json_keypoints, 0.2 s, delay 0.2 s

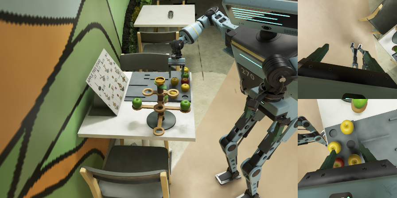R 291 -483 849, 22 38 -90, 87 -50 0, 72. L 435 350 1176, 0 0 -100, 0 -100 0, 110. Base. Camera 963 743 1749, -28 -74 -61, -92 39 -5
{"right": {"points": [264.8, -528.8, 956.4, 250.8, -460.1, 848.6, 331.0, -505.9, 848.5]}, "left": {"points": [435.1, 349.8, 1296.3, 435.1, 284.5, 1176.4, 435.0, 414.5, 1176.1]}, "base": [0.0, 0.0, 0.000]}

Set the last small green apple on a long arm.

{"right": {"points": [154.9, -581.9, 945.0, 175.6, -505.7, 843.5, 233.6, -577.5, 843.4]}, "left": {"points": [435.2, 349.7, 1296.4, 435.2, 284.6, 1176.5, 435.0, 414.6, 1176.3]}}
